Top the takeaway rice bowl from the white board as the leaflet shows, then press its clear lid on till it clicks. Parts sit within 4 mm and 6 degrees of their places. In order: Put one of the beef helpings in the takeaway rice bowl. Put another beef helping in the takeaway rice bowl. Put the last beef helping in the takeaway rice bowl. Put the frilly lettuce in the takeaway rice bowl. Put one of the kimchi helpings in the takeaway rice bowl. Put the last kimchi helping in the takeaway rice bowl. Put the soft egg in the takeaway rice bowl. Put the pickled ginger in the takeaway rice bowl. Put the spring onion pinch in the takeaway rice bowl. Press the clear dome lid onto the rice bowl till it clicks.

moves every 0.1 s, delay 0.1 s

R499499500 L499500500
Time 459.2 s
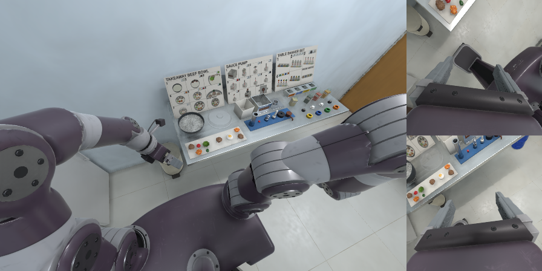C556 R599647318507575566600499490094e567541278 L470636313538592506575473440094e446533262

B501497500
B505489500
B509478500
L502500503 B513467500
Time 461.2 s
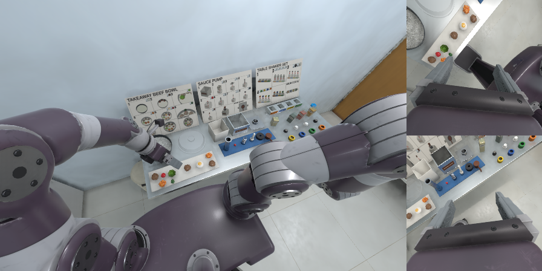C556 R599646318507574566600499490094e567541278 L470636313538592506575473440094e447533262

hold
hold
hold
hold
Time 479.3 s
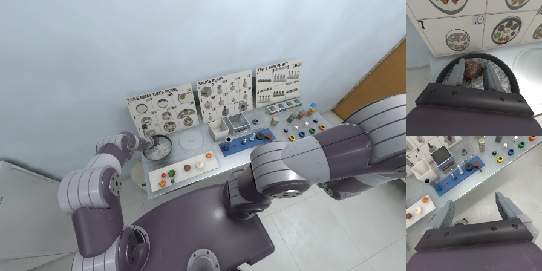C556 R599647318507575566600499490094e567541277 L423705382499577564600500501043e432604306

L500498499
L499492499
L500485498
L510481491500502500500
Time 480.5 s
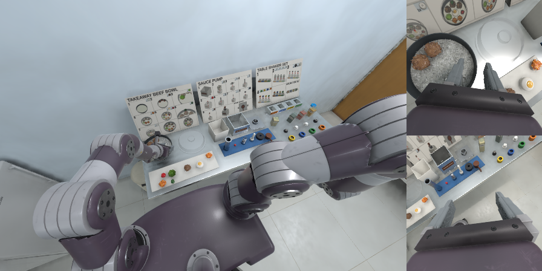C556 R599647318507575566600499490094e567541278 L451696361521576561594501466047e441589297

L543507463500519499500e514501496
L539511466500517499500e514506497
L535514469500514499500e514509499
L526516476500509499500
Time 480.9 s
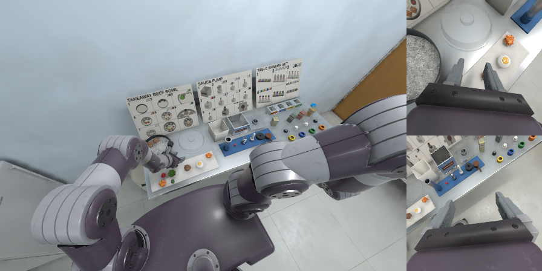C556 R599647318507575566600499490094e567541278 L469699346536577553582501443047e447589296

L516516485500505499500
L507513492
L502509497
L500506499
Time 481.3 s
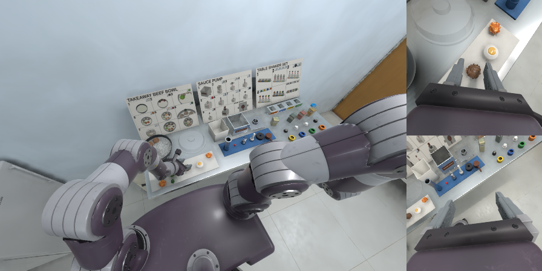C556 R599647318507575566600499490094e566541278 L477705339541576550577501436047e451594296

L500504499
hold
hold
hold
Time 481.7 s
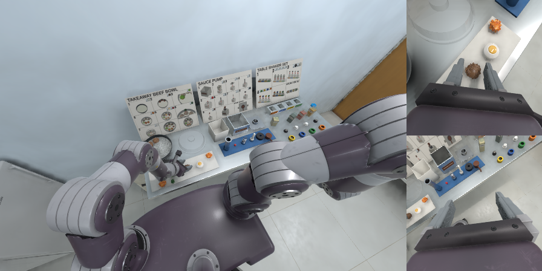C556 R599647318507575566600499490094e566541278 L478708339541576550576500436047e452596296

L499500499500500500507
hold
L499499500
L499499500
L500502500
L501508499
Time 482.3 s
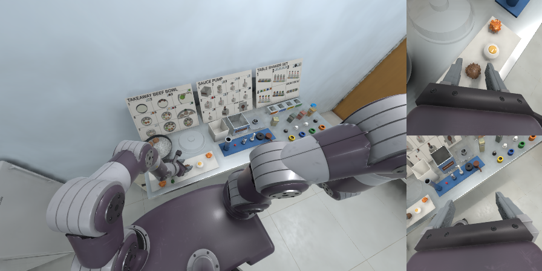C556 R599647318507575566600499490094e566541278 L478708339541576550576500436054e452596296

L501512499
L500513499
L500511499
L499508499
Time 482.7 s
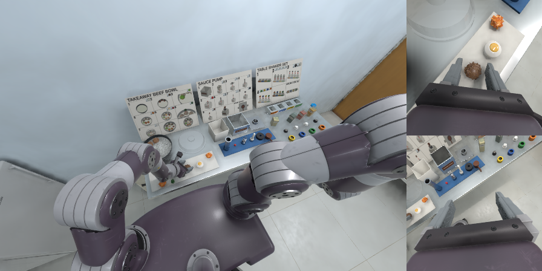C556 R599647318507575566600499490094e566541278 L478712339541577549576500435054e452600297

L499505499
hold
hold
hold
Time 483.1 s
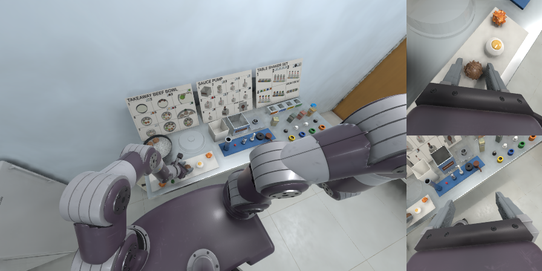C556 R599647318507575566600499490094e566541278 L478715339541576549576500436054e452603297

L499500499500500500497
L499500499500500500496
L499499500500500500497
hold
L499499500500500500497
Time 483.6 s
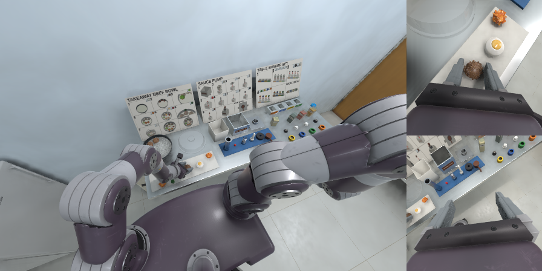C556 R599647318507575566600499490094e566541278 L478715339541577549576500436047e452603297

hold
L500500499500500500497
hold
L499500499500500500497
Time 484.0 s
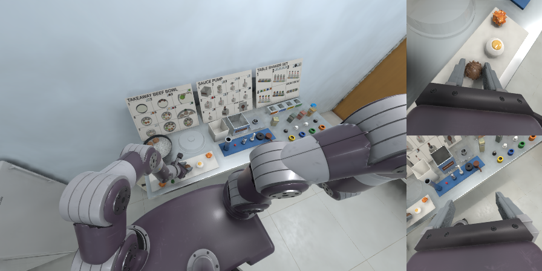C556 R599647318507575566600499490094e566541278 L479715339541577549576500436042e453603297

hold
L499496500
L499488500
L496480503
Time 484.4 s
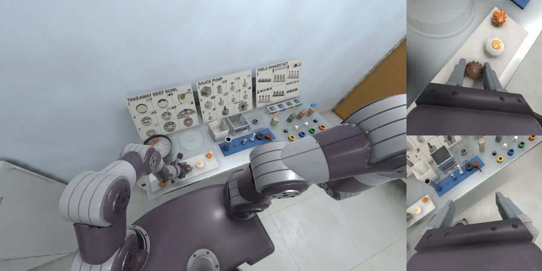C556 R599647318507575566600499490094e566541278 L478714339541577549576500436041e452602297

L490473509
L482472518500501500500
L474474527500503500500
L468477532499504500500
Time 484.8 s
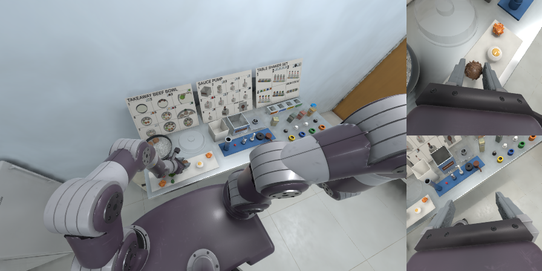C556 R599647318507575566600499490094e566541278 L473703345542577549576501435041e446591299

L466480534499504500500
L466486534500504500500
L465491535501504500500
L464494535500504500500
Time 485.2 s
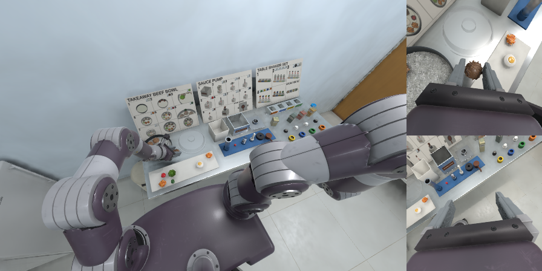C556 R599647318507575566600499490094e567541277 L459696359545577546571500430041e435589305

L463496534500504500500
L465498532500504500500
L468500530501503500500
L475503525
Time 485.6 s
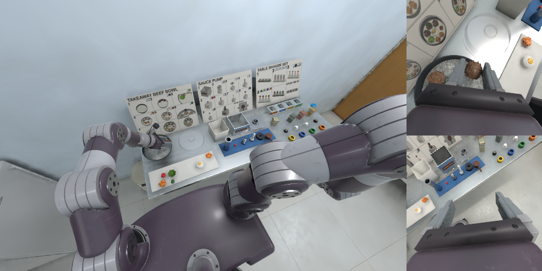C556 R599647318507575566600499490094e567541277 L445695372548577543567499426041e427593310

L483505518
L490506510
L497506503
L500505499
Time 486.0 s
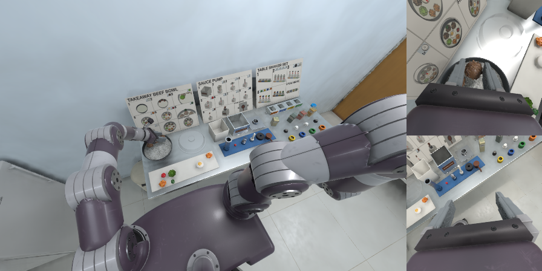C556 R599647318507575566600499490094e567541277 L437697381548577542566500425041e423601312

L501504499
hold
L500501499
hold
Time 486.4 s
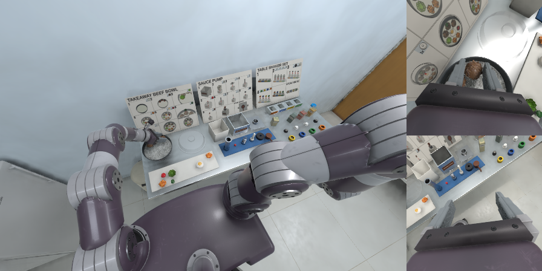C556 R599647318507575566600499490094e567541277 L437699381548577543567500425041e423603312

hold
hold
L500506498
L500513498
L499513498
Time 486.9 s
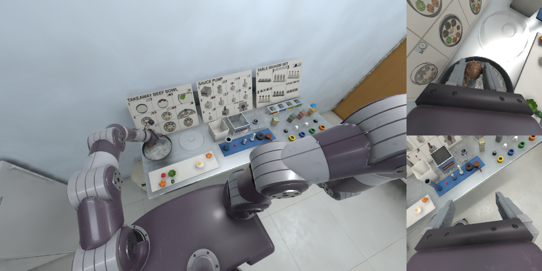C556 R599647318507575566600499490094e567541277 L437701381548577543567500425041e423604313

L499510498
hold
L500501499
hold
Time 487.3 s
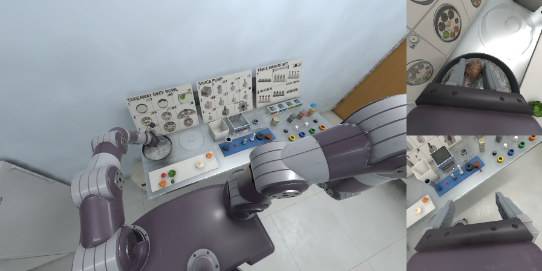C556 R599647318507575566600499490094e567541277 L437705380548576543567500425041e423609313

hold
L499499499500501500504
hold
L499498499500500500500
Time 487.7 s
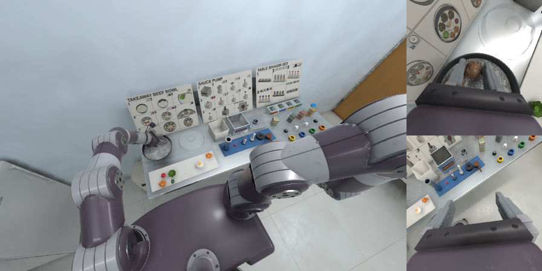C556 R599647318507575566600499490094e567541277 L437705381548577543566500425045e423609313

L499491498
L500484496
L503480487500499500500
L508479476499498501500
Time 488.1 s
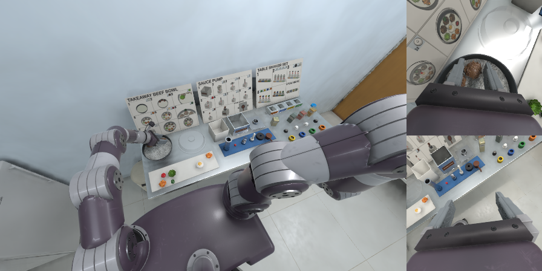C556 R599647318507575566600499490094e567541277 L437702380548577543566500425045e423605312

L513485463498498501500
L517493453498497501500
L519499449498496501500
L520501447497496502500
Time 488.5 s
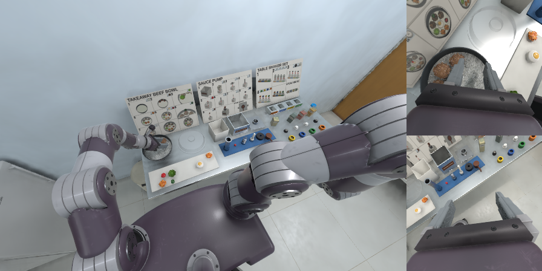C556 R599647318507575566600499490094e567541277 L442696366545578544569500428045e426591307

L520503446497496502500
L521505447497496502500
L518511452498497501500
L515516460498497501500
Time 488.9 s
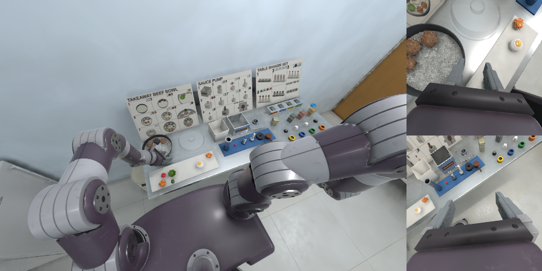C556 R599647318507575566600499490094e567541278 L452698342539581544575501434045e434585296

L510518471
L505518482
L501514491
L499509496
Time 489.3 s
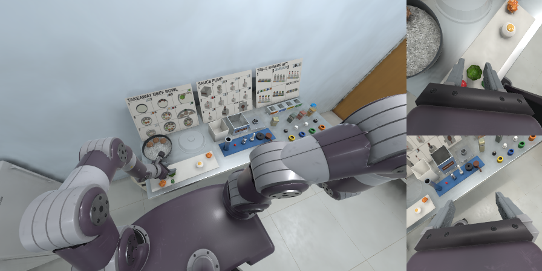C556 R599647318507575566600499490094e566541278 L456704332537582544576500435045e436589294

L499506499
L500504499
hold
hold
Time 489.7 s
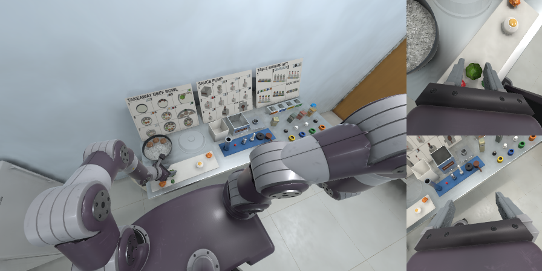C556 R599647318507575566600499490094e567541278 L456708331537582544576500435045e436592294

hold
L499499500500500500510
hold
L499500499
hold
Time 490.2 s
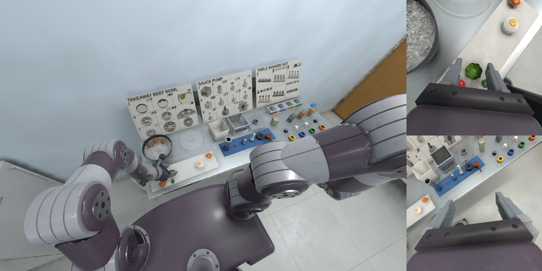C556 R599647318507575566600499490094e567541278 L456708331537582544576500435055e436592294

L500503499
L501508498
L501511497
L500512497
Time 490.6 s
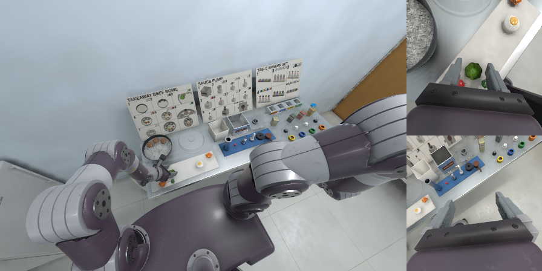C556 R599647318507575566600499490094e567541278 L456710330537582544576500435055e436595295

L500511499
L499508499
L499504499
hold
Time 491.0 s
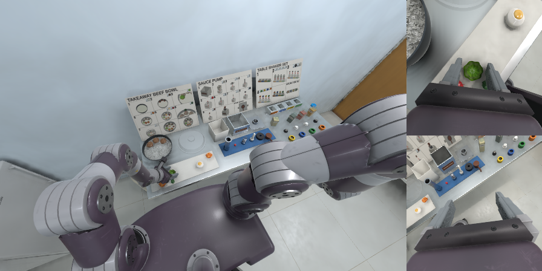C556 R599647318507575566600499490094e567541278 L456714330537582544576500435055e436599295

hold
hold
L499499500500500500497
L499500500500500500496
L499500499500500500497
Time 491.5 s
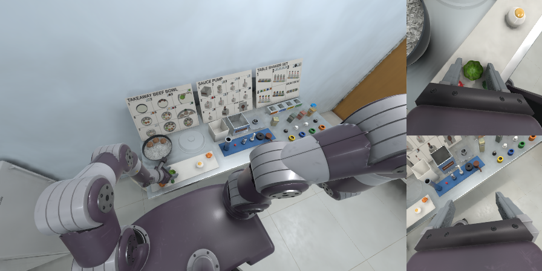C556 R599647318507575566600499490094e567541278 L456715330537582544576500435052e436599295

hold
L500499499500500500497
hold
L499499500500500500497
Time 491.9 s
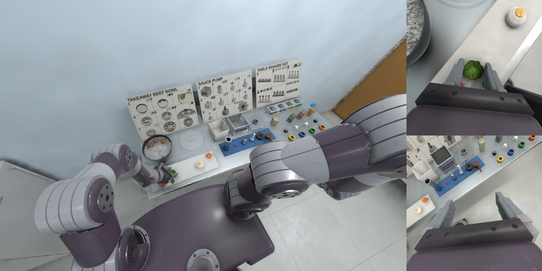C556 R599647318507575566600499490094e567541278 L456715330537582544576500435046e436599295

hold
hold
L500500499500500500497
L500496499
L499488499
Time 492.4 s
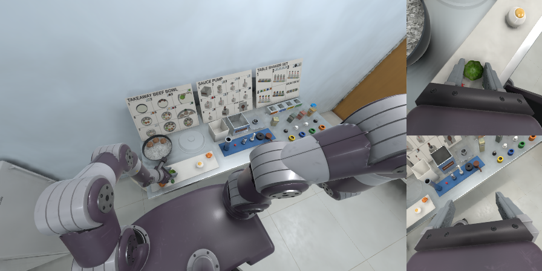C556 R599647318507575566600499490094e567541278 L456715330537582543576500435044e436599295

L496479501500499500500
L491472506500498499500
L483470513500497499500
L473470522500495500500
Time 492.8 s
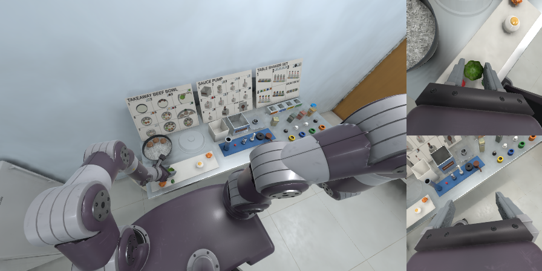C556 R599647318507575566600499490094e566541278 L454705332536582544577500437044e434588294

L466475529500493500500
L461483532500493500500
L459490534500493500500
L458494534500492500500
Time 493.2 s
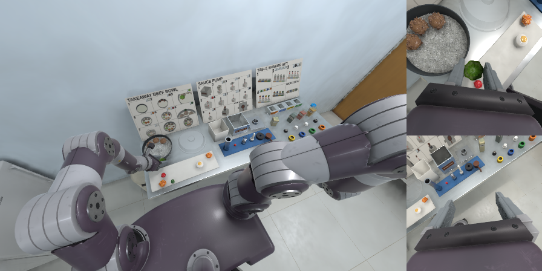C556 R599647318507575566600499490094e567541278 L439696344532582548583500444044e426583296

L459497532500493500500
L462499529500494500500
L469501523500495501500
L478505517
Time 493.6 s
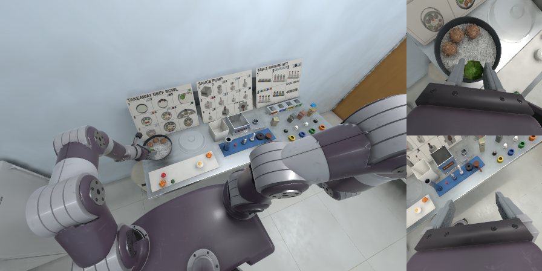C556 R599647318507575566600499490094e567541277 L424695356528582550587499452044e419585300

L488507510
L495507504
L499506500
L500504498
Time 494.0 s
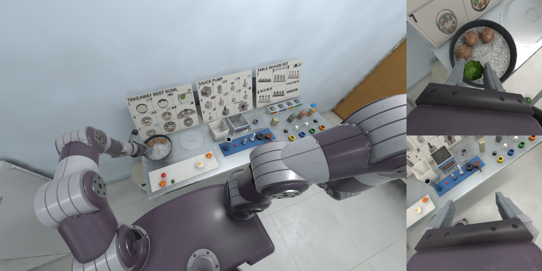C556 R599647318507575566600499490094e567541277 L418698361527582550588500453044e416590302

L501502499
L500501499
L500500499
hold
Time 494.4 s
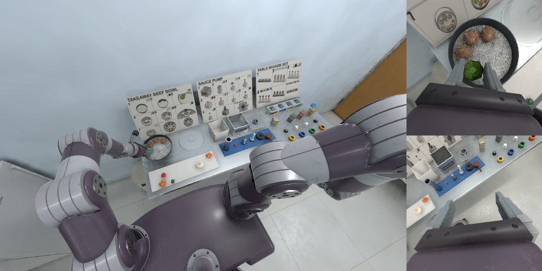C556 R599647318507575566600499490094e567541278 L418699361526582550589500454044e416591302

hold
L499507498
L499514498
L499515498
L499510499
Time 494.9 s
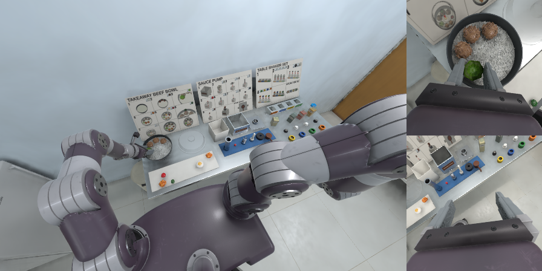C556 R599647318507575566600499490094e567541278 L418704361527582550589500454044e416595303

L499505499
hold
hold
L499500499500500500504
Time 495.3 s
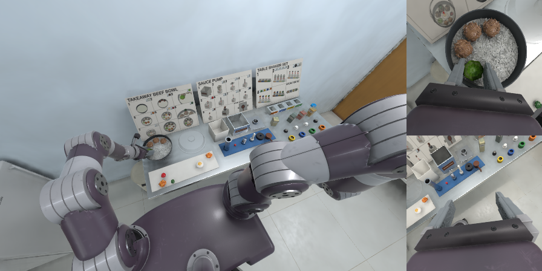C556 R599647318507575566600499490094e567541278 L418705361526582551589500454044e416596303

hold
L500495500
L500487500
L508481499
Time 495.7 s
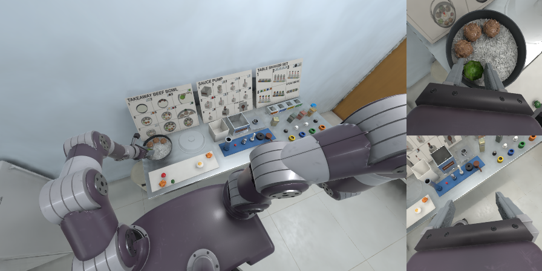C556 R599647318507575566600499490094e567541277 L418704361526582551589500454048e416596303

L521478499500501500500
L535482499500504500500
L547492499500508500500
L555498500499511500500
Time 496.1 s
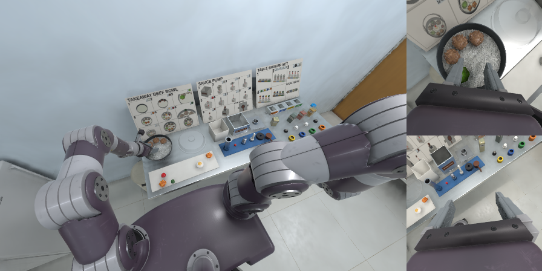C556 R599647318507575566600499490094e567541278 L429697361528582550587501450048e422588302

L557500500499512500500
L557500499499512500500
L556501497500511500500
L556502497500511500500
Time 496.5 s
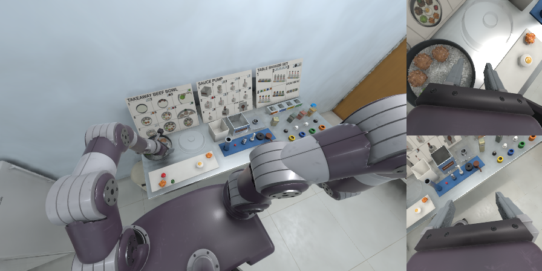C556 R599647318507575566600499490094e566541277 L457697361536583542576501435048e439587305

L556502497499512500500
L556504498499512500500
L556505498500512500500
L556506498500512500500
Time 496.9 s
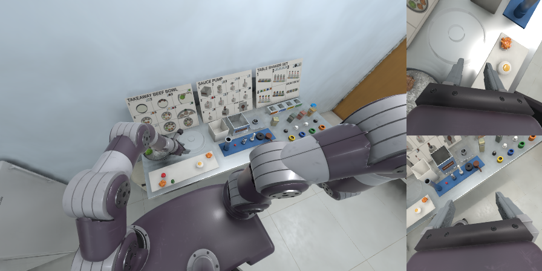C556 R599647318507575566600499490094e566541278 L478699360541584536565501424048e449588307

L556506497499511500500
L554506496499510500500
L550506498500509500500
L540508500500506499500
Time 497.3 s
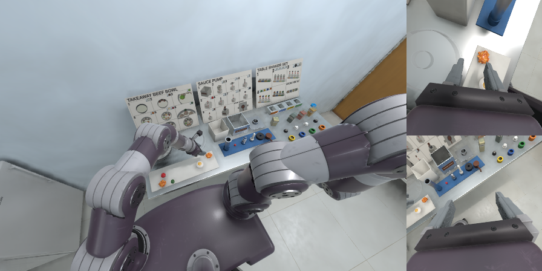C556 R599647318507575566600499490094e566541277 L504702359545585527551500414048e467594309

L527510500500503499500
L515511500
L505509500
L500506500
